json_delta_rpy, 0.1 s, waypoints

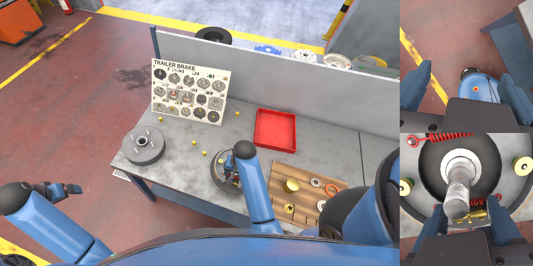R 361 -207 93, 0 0 -100, -49 -87 0, 58. L 346 431 198, 26 10 -96, 34 -94 0, 94. Base. Camera 99 -12 879, 53 -9 -84, -17 -99 0

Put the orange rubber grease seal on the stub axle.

{"right": {"position": {"x": -0.3, "y": 0.0, "z": 21.0}, "rotation": {"roll": 0.0, "pitch": 0.4, "yaw": -0.8}, "grip": 0.66}, "left": {"position": {"x": 0.3, "y": 0.4, "z": -0.7}}, "base": {"forward": 0.2, "left": -0.4, "turn_left": 0.0}}
